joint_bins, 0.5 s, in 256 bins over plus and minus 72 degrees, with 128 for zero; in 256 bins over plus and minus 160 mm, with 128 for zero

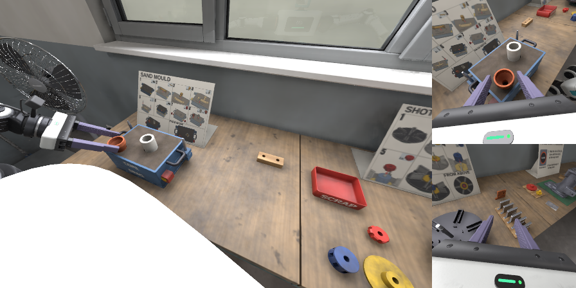R joints 47 106 -68 97 -121 21 48, 471 -693 168, 73 -34 -59, -42 -91 0, 60. L joints 92 135 -101 96 -42 68 -83, 237 573 148, 66 -39 -64, -50 -86 0, 74. Torso joints 347. Base. Head 35 45. Camera 137 47 519, 58 40 -71, 57 -82 0

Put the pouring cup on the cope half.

128 128 128 128 128 128 128 120 122 121 145 96 134 156 121 146 128 128 128 128 128 128
